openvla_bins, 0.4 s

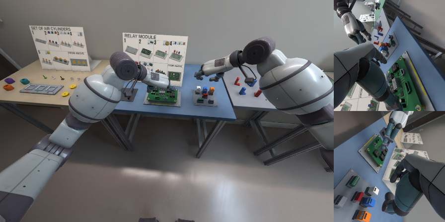R 216 -176 619, 3 17 99, -99 -15 5, 17, tips 24 31 133, 26 84 135, 9 54 93. L -30 -117 620, 6 15 99, -100 4 5, 86, tips 21 14 152, 22 -130 153, 8 -54 93. Base. Camera 493, 0 -64 -77

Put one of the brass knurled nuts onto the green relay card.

128 128 128 128 128 128 38 128 128 128 128 128 128 128 128 128 96 115 139 118 112 97 134 127 115 129 127 142 129 128 128 128 128 128 128
